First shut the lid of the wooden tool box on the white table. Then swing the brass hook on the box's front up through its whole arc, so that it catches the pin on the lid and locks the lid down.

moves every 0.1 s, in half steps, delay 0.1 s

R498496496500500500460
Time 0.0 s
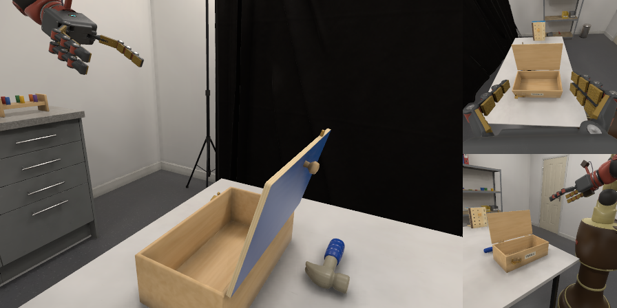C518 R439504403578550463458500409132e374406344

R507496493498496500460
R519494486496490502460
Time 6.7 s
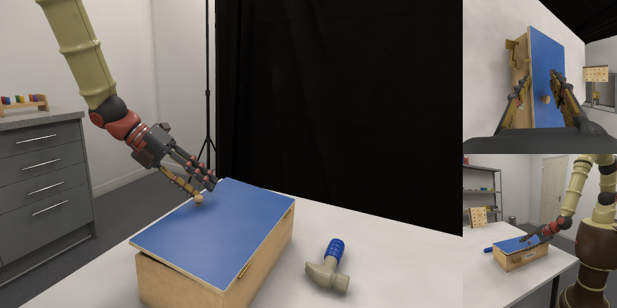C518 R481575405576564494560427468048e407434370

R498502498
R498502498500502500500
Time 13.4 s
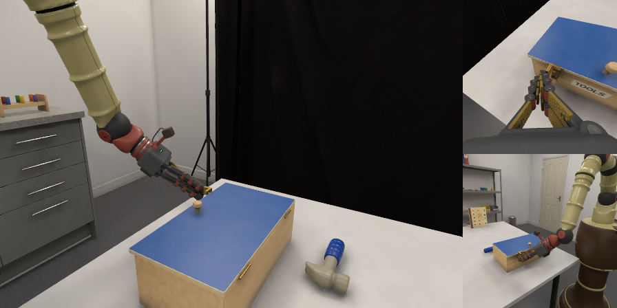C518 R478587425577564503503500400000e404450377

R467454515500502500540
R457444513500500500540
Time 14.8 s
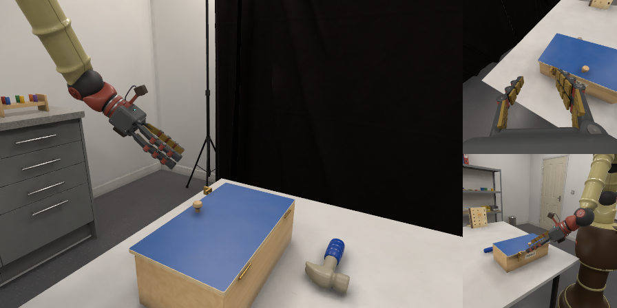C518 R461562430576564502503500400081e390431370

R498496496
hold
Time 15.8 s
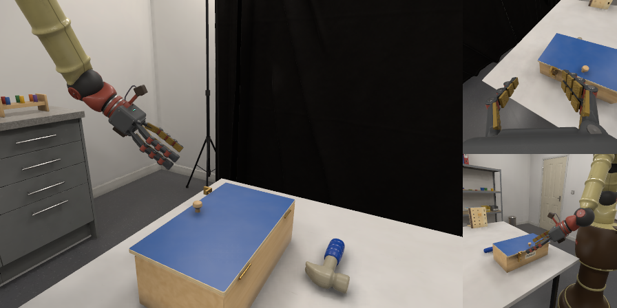C518 R461562430577564502503500400100e390431370

done
